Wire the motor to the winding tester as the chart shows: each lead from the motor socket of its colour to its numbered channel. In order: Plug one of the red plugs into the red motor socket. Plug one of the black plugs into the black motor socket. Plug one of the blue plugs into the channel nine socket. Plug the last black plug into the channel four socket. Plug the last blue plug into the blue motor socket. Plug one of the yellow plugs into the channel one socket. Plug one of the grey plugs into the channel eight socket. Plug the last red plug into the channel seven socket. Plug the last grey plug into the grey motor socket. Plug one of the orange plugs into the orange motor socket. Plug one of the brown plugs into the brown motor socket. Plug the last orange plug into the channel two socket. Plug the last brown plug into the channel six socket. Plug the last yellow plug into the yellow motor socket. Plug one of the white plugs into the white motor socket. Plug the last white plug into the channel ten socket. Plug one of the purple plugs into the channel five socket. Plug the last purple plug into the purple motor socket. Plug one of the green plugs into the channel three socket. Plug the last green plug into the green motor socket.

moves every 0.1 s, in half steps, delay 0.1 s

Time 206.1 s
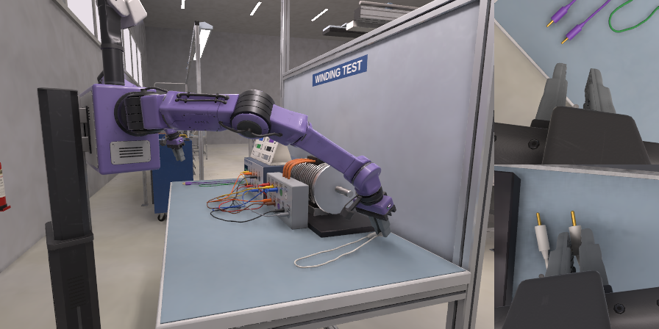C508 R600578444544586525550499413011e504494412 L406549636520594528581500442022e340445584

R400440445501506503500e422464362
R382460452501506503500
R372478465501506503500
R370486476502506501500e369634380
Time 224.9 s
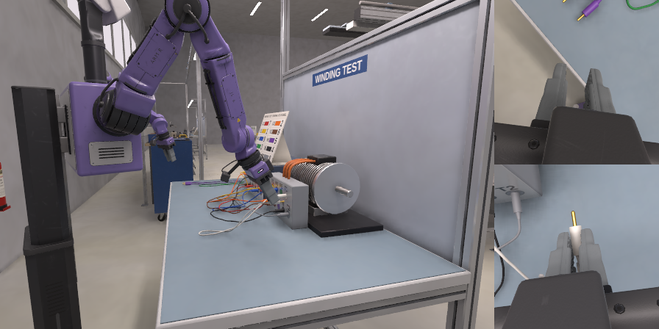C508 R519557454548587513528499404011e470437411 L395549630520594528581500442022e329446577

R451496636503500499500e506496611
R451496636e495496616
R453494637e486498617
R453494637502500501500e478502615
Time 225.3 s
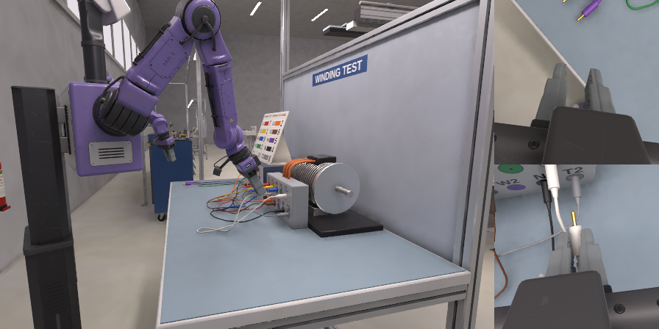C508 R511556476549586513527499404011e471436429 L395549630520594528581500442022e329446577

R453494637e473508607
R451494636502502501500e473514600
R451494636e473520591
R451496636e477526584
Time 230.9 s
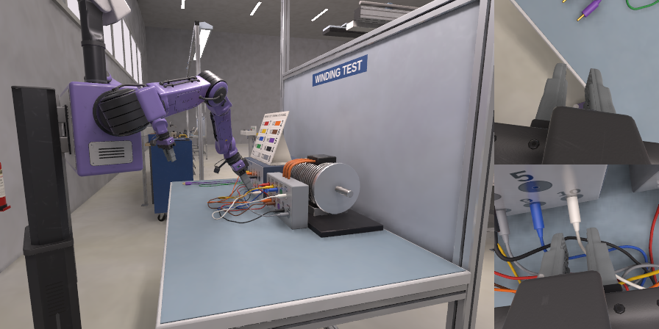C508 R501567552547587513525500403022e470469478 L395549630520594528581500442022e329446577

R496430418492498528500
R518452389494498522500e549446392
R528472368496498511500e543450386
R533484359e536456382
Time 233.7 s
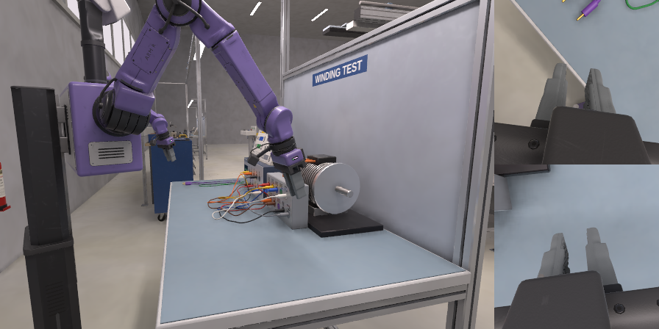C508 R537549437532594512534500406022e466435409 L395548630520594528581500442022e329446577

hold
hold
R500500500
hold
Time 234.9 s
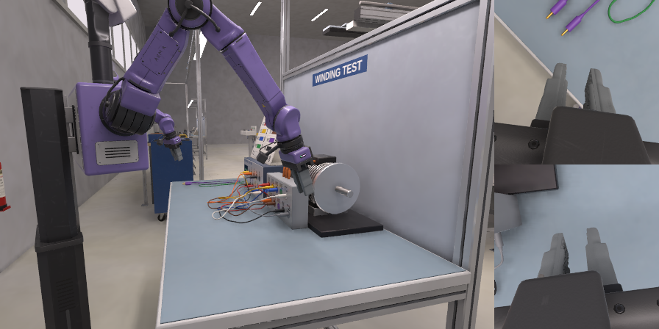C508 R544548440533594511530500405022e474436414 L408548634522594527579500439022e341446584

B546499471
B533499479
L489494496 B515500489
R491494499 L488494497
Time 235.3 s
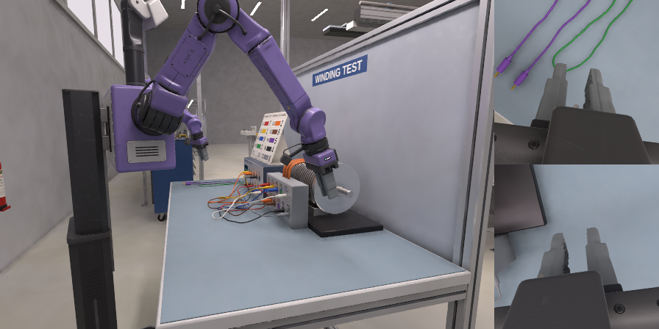C508 R559550436533594508522500402022e484436416 L441549642523594525573500432022e368446597

hold
L494498499
R503502502
hold
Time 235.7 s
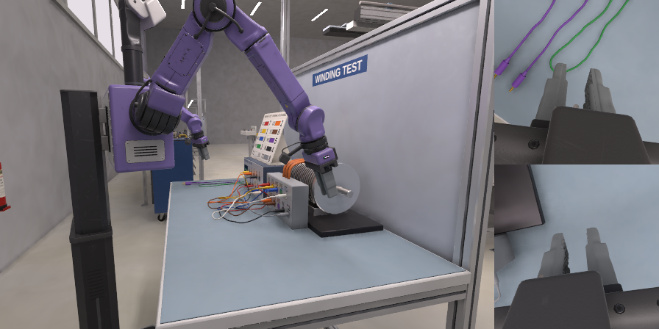C508 R557548436534594508521500402022e484436416 L440548641524594525573500432022e369446598

hold
hold
hold
hold
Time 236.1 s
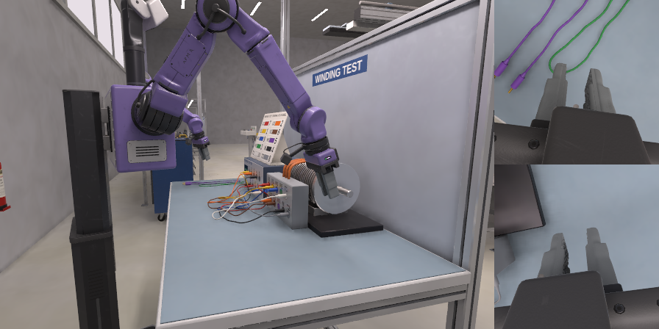C508 R558549436534594508522500402022e485436416 L441549642523594525573500432022e369446598

hold
L498504503500488500500
L494506506501476498500
L490508508503462499500
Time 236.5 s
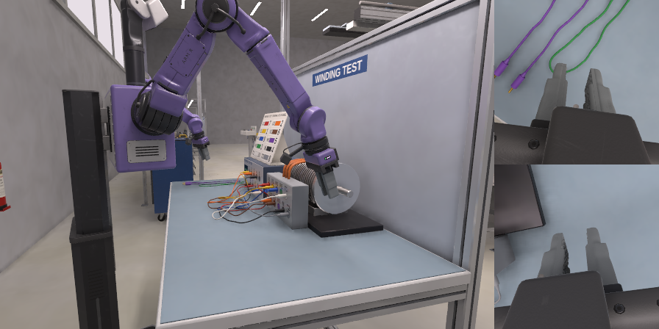C508 R558549436534594508522500402022e484436416 L441549642523594525574500433022e369446598

L489510510504456498500
L489512510503452499500
L489512510504450498500
L488512509503450499500e555484486
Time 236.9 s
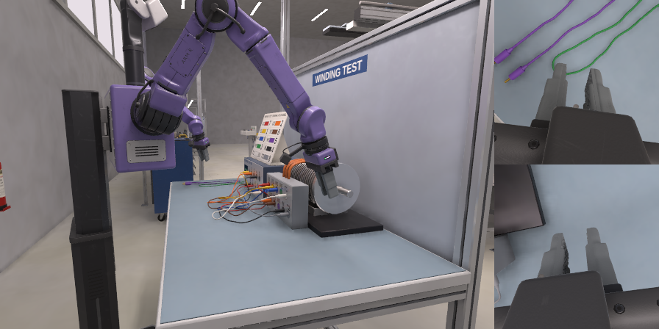C508 R558549436534594508522500402022e484436416 L439550643517593531587500452022e375443596

L487512511504450498500
L487512511503450499500
L487512511503450499500
L486512508503450499500
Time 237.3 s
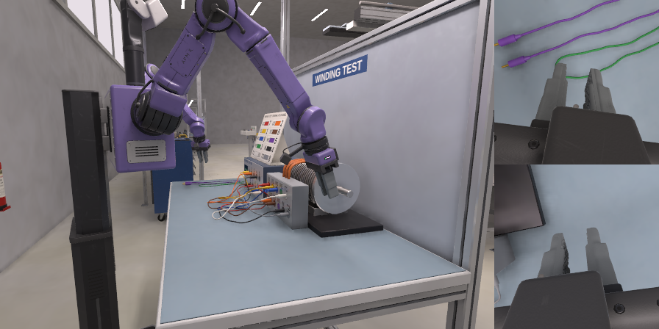C508 R558549436534594508522500402022e484436416 L437553645508593537598500479022e384441594

L486512508504450500500
L486512508504450500500
L486512508504450500500
L486512508504450500500e542508500
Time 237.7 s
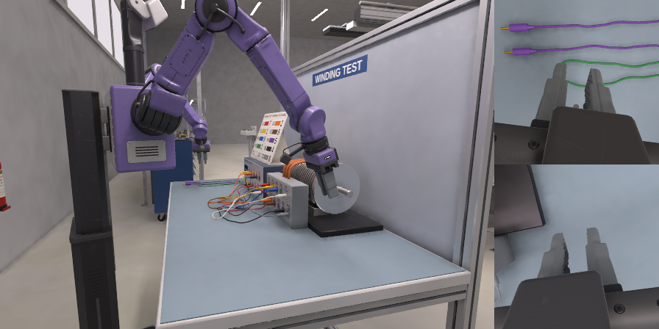C508 R558549436534594508522500402022e484436416 L435555647497592539600500508022e391441594

L486512508503450502500e542510500
L487512506503450502500e539512500
L487512506502450501500e535516504
L487512506503450502500e530518504
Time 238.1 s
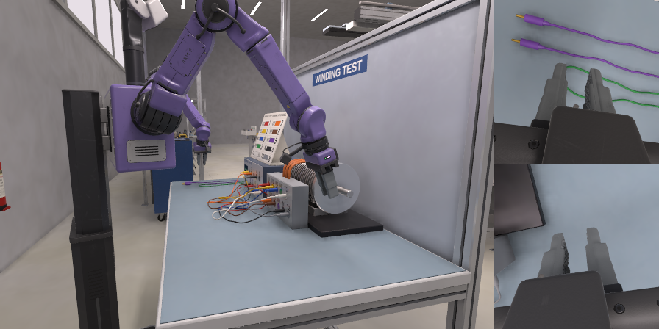C508 R558549436534594508522500402022e485436416 L433557648485591538593500536022e398443594

L485512505503450502500e528520508
L485512505503450502500e528522508
L486512503503450502500
L488512504502450501500
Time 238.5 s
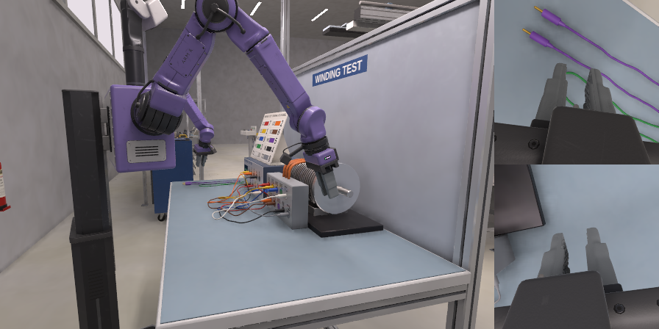C508 R558549436534594508522500402022e484436416 L430559649473590534579500562022e403446595

L488512504502450501500
L488512504501450503500
L486514503502450504500
L486512503502450504500
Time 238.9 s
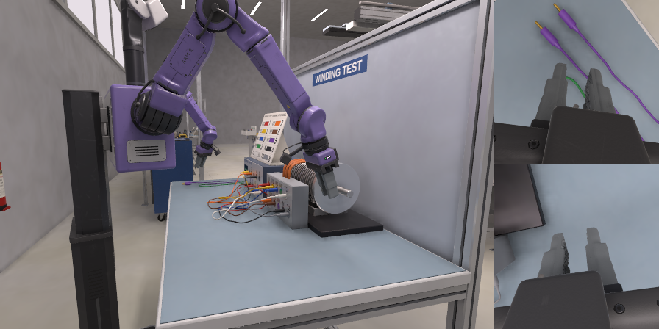C508 R558549436534594508522500402022e484436416 L428561649464590526557500582022e406450597

L487512502502450504500
L489512503501450503500
L489514503501450503500e519532511
L489514503501450503500
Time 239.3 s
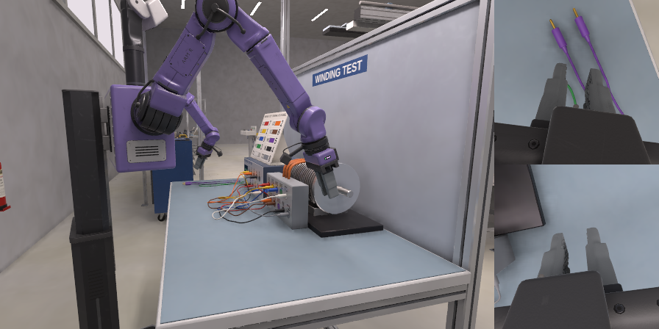C508 R558549436534594508522500402022e484436416 L426563650456588515531500595022e409455599

L489514503501450503500
L487514502501450503500
L486518501500450504500
L484524500500452504500
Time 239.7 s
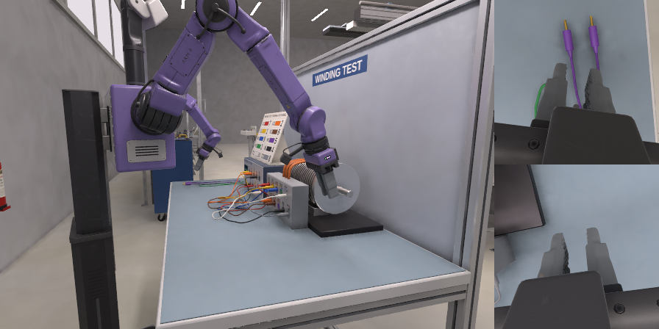C508 R558549436534594508522500402022e485435416 L424565650452588501503500600022e411461601

L482530499500456504500
L479538497501468503500
L478540494500480500500
L483530494
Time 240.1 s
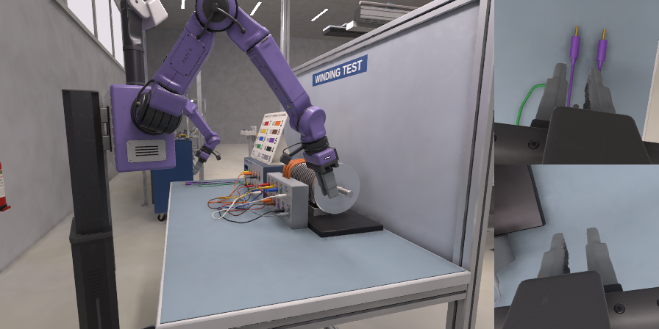C508 R558549436534594508522500402022e485435416 L422570650451586488477500597022e411468604

hold
hold
hold
hold
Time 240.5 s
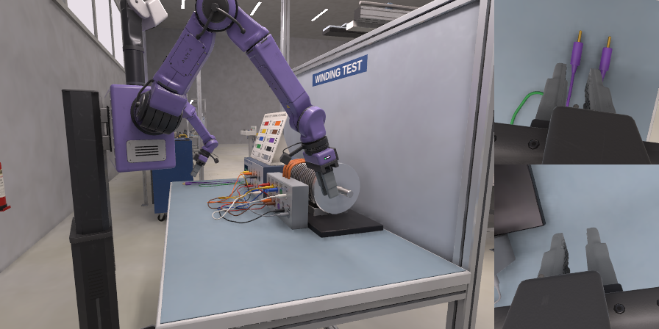C508 R558549436534594508522500402022e485435416 L419574649452587486473500596022e410470606

L489518498
L480536495
L469552493e500524507
L467554492
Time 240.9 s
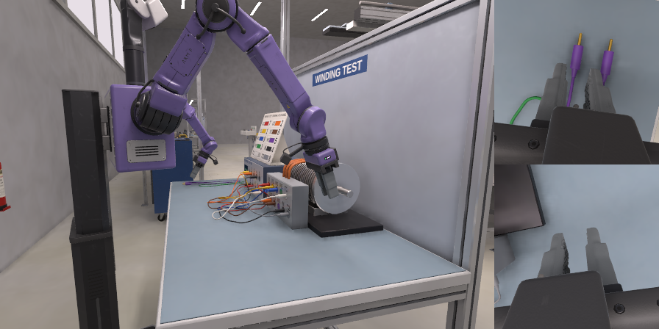C508 R558549436534594508522500402022e485435416 L417577649452587486473500596022e410471606

L472546492
L479536492
L489522496
hold
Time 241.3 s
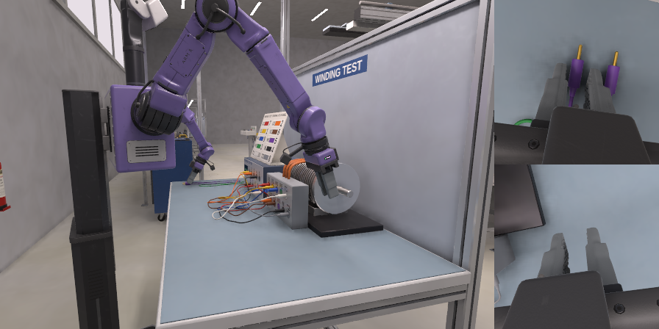C508 R558549436534594508522500402022e484436416 L413585648452587486473500596022e410474607

hold
hold
hold
L500498500500500500478
hold
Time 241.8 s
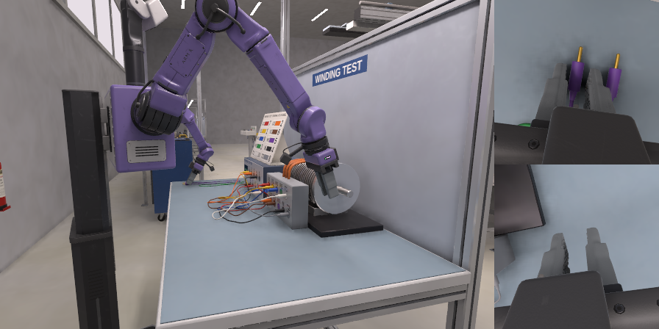C508 R558549436534594508522500402022e484436416 L413586648452587487473500596022e409475608

hold
hold
L505484499500504500500
L520456498500508500500
L531436491500520500500
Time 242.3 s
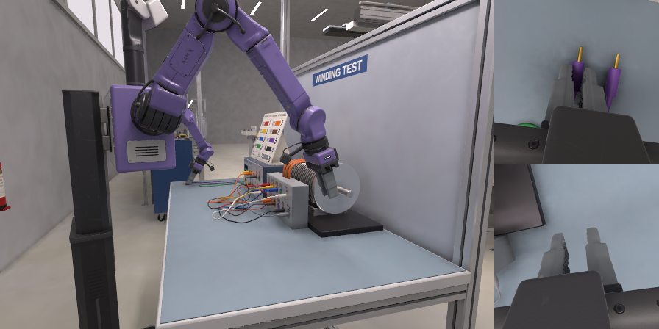C508 R558549436534594508522500402022e484436416 L413585648452587487474500596011e409475608

L538432479500532500500
L538440467501542503500
L537450462501548503500
L535458461499550502500e518440459
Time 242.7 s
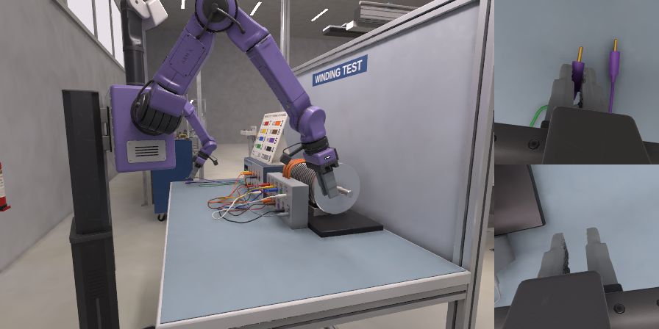C508 R558549436534594508522500402022e484436416 L418575645451587495489500599011e410465604

L535464461500550500500e518446459
L535468461500550500500e518450459
L537472457500550500500e515454460
L538474455500550500500e515458460
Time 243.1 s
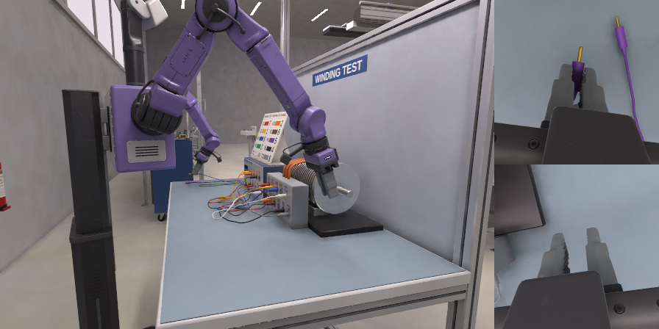C508 R558549436534594508522500402022e484436416 L425568638451586509518499598011e413455597

L541478455498550499500e513462459
L541480455497550501500
L542484453499550502500
L543484451500550500500
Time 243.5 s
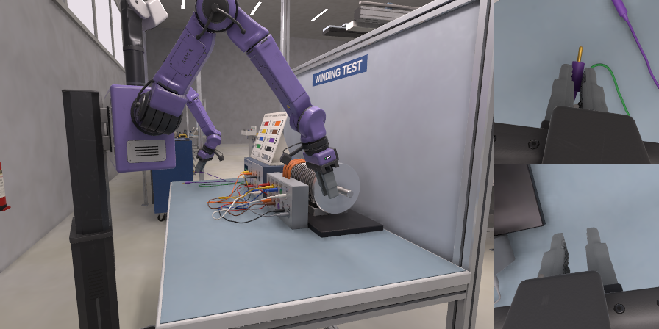C508 R558549436534594508522500402022e484436416 L431564631456587523546500589011e416449590

L543486451500550500500
L546486451498550499500
L546486451500550500500
L546486451500550500500
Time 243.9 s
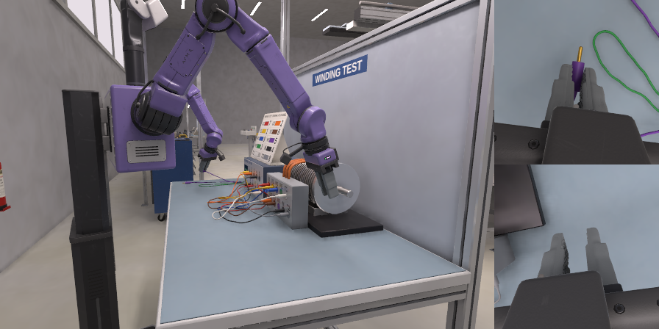C508 R558549436534594508522500402022e484436416 L439562623464586535569500572011e418444583

L544488450500550500500e512476456
L545488448498550499500
L545488448498550499500
L547486449500550500500
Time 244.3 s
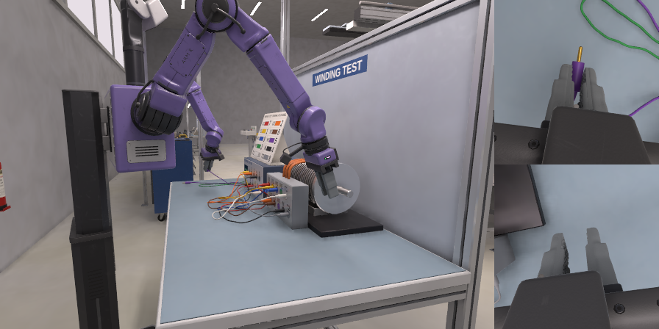C508 R558549436534594508522500402022e484436416 L446560615475586544587500549011e420440576

L547486449500550500500
L548486447500550500500
L546486446500550500500
L546488446500550500500e501484463
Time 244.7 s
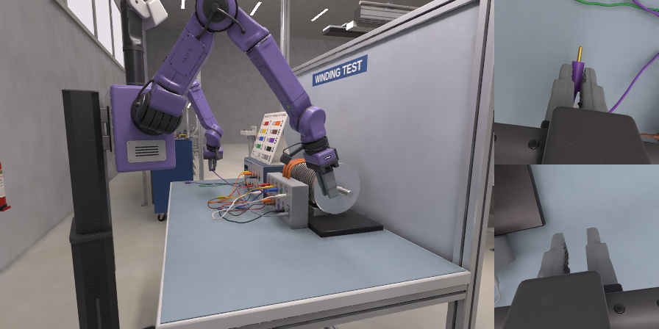C508 R558549436534594508522500402022e484436416 L454557606489586549598500522011e420437571

L546488446498550499500e498484464
L546488446498550499500e499486467
L546486446498550499500e496486472
L547486444500550500500e496488476
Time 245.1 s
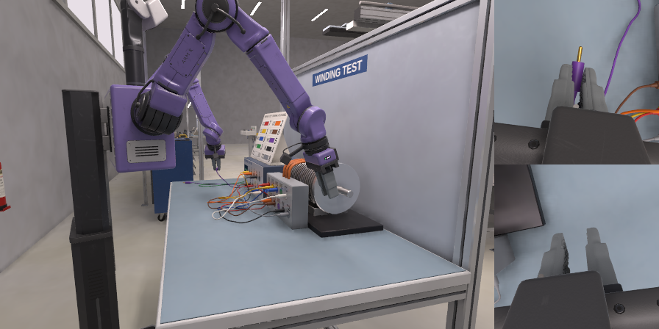C508 R558549436534594508522500402022e484436416 L462555597504587550600500493011e420434565

L547486444500550500500
L547486444500550500500
L547486444500550500500
L546488443498550499500
